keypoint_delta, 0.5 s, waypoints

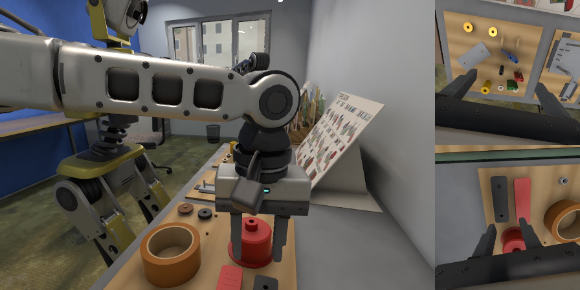R 50 234 252, -1 100 1, -99 -1 10, 44. L 146 161 820, 0 100 0, -37 0 -93, 110. Base. Camera 323, -1 30 95, 100 2 0

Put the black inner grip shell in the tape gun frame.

R504523465500498488504500510 L500500500 B500500500
